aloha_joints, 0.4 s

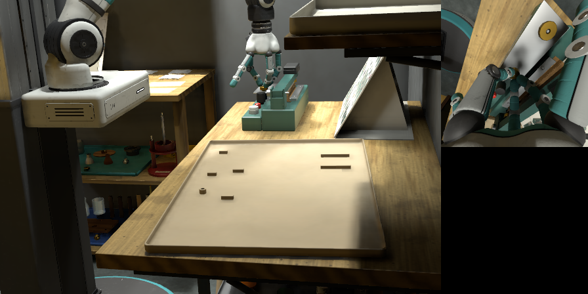R joints -49 34 92 0 53 70, 443 438 92, 0 1 -100, 93 -36 0, 10, tips 0 -13 146, 113 -37 129, 7 10 145, -9 12 146, -113 -37 129. Torso joints 563. Base. Camera 762 -1355 438, -24 93 -29, 97 23 -6
[-0.851, 0.590, 1.611, 0.002, 0.931, 1.217, 0.06, 0.000, -0.013, 0.146, 0.113, -0.037, 0.129, 0.007, 0.010, 0.145, -0.009, 0.012, 0.146, -0.113, -0.037, 0.129, 0.563, 0.000, 0.000, 0.000]

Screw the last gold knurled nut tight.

[-0.853, 0.576, 1.609, -0.005, 0.953, 0.956, 0.09, 0.000, -0.014, 0.147, 0.112, -0.036, 0.129, 0.010, 0.014, 0.148, -0.009, 0.012, 0.146, -0.113, -0.037, 0.129, 0.563, 0.000, 0.000, 0.000]
